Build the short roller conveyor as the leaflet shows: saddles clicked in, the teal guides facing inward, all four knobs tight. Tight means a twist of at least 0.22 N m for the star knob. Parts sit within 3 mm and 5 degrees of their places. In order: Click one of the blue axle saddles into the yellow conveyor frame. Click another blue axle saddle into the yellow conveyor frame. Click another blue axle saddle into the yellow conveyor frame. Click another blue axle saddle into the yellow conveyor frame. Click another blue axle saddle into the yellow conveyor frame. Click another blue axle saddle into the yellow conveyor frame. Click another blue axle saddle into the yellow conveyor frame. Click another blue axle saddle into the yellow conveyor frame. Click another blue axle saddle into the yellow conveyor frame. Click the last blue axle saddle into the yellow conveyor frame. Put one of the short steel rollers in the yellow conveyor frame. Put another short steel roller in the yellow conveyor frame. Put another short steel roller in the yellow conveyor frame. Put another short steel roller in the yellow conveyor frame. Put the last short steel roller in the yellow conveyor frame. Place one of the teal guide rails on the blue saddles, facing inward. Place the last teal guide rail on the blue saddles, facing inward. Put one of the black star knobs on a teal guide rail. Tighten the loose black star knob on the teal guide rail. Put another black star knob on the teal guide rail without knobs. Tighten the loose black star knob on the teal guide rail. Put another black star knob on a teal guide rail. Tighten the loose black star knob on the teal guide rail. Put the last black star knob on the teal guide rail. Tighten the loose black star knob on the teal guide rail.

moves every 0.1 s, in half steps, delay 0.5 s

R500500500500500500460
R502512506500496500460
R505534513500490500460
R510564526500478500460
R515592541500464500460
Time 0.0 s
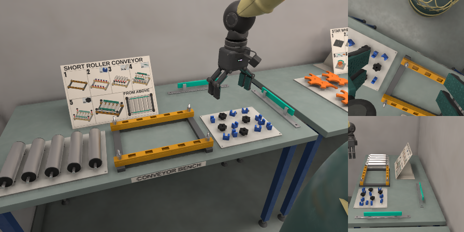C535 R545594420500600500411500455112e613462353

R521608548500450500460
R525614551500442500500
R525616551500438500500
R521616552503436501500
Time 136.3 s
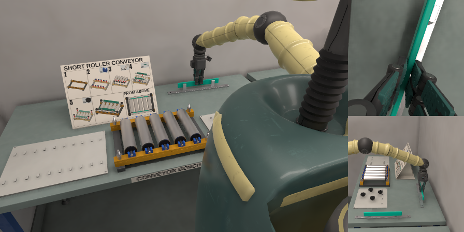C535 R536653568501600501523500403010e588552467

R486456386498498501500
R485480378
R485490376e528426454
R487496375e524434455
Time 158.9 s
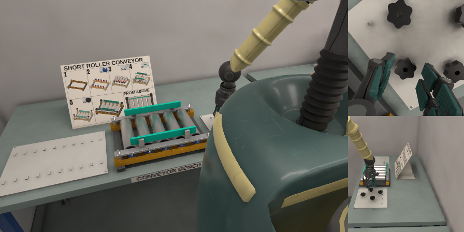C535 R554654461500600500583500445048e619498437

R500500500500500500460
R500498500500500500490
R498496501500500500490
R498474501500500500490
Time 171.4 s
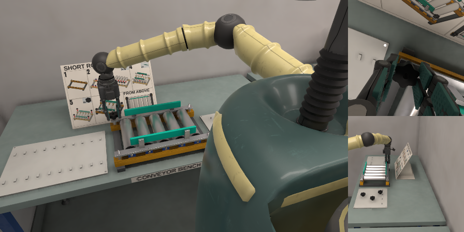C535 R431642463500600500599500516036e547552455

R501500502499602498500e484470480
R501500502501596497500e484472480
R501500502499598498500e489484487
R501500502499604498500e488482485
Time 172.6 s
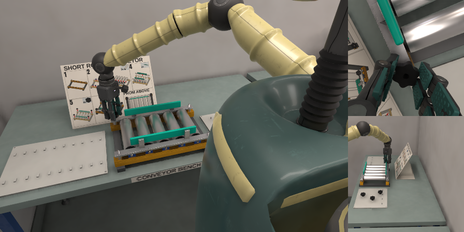C535 R431642463500600500443500418036e538534442

R501500502500610500500e465472457
R501500502500610500500
R501500502500608500500e474480465
R501500502502600499500e492496490
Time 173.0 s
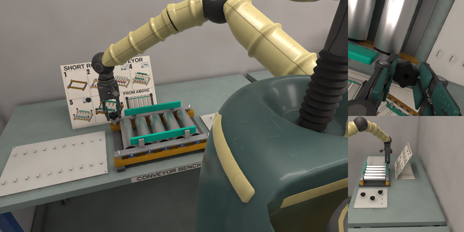C535 R431642463500600500401500486036e533527434

R501500502502580499514
R501500504500542500512
R500500500
hold
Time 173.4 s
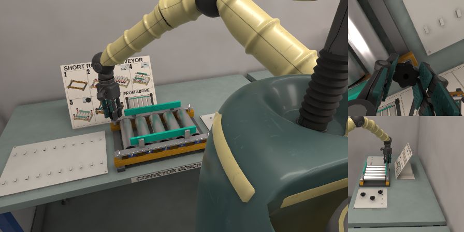C535 R431642463500600500423500564036e527521426

hold
hold
hold
R499500498500462500500e529520540
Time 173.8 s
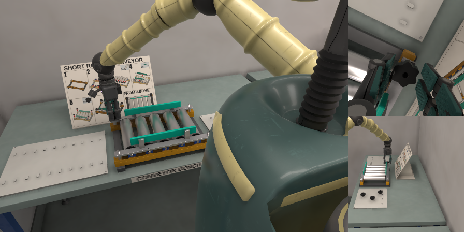C535 R431642464500600500461500592048e526521424

R499500498500422500500e543532559
R501500504500402500500e538534552
R500498500500394500500
R499498496500392500500e529532540
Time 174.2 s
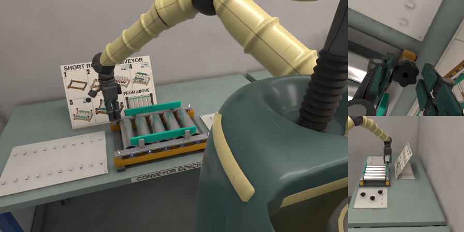C535 R431642464500600500460500592048e526521424

R499500498500392500500
R501502502500392500500e524538538
R500500500500390500500
R500500500500390500500e524536532
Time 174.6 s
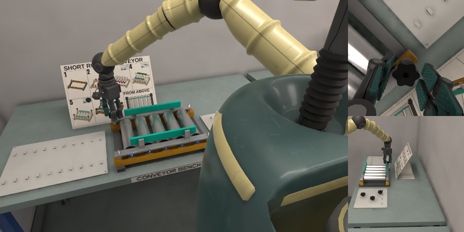C535 R431642464500600500417500555048e534527435

R501500497500392500500
R500502500500398500500
R500500500500406500500
R499500498499404498500
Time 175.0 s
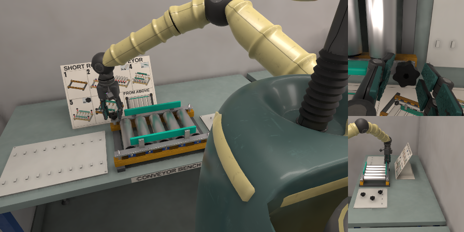C535 R431642464500600500403500476048e539535443

R500498500500398500500e511528517
R500500500500394500500
R502502499500394500500e511534519
R499500498500396500500
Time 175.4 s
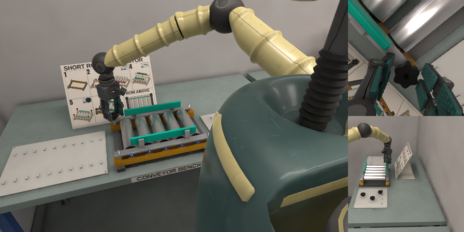C535 R431642464500600500449500414048e543541448

R500500500500396500500e510532516
R498500501500396500500
R500500500500396500500e509530514
R499498498500396500500
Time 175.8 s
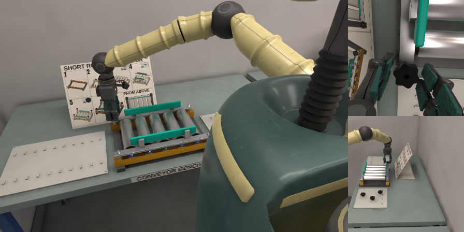C535 R432642463500600500523500403048e545547452

R502502499500396500500e509528512
R500500500500396500500
R500502500500396500500e505526509
R499500498500396500500
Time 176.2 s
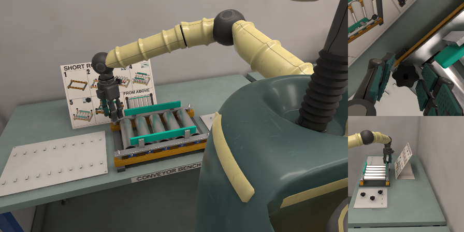C535 R431642464500600500585500448048e547553455

R499500498500402500500e505522507
R500498500500416500460
R500500500500450500460
R500498500500484500460
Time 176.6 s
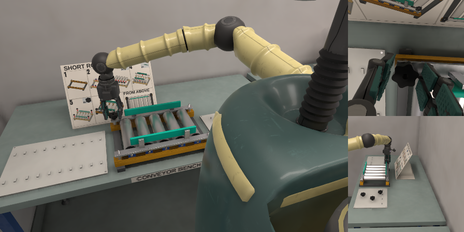C535 R432642464500600500597500524048e549559457

R500500500500500500463
R500500500500510500500
R503500501500542500500e500498500
R503500501500576500500
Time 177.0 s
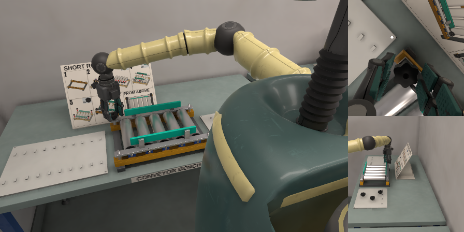C535 R431642464500600500562500579040e549562458

R500500500500596500500e488452483
R501500502500602500500
R501500502500604500500
R501500502500606500500e491468486
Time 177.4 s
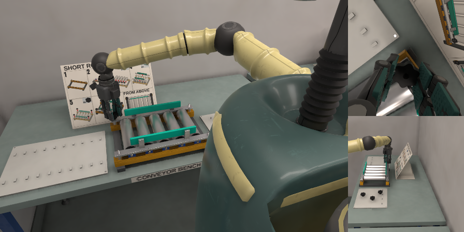C535 R431642463500600500565500576036e549562458

R500500500500606500500
R500500500502606499500e488472485
R500500500502606499500
R500500500500604500500e488470483
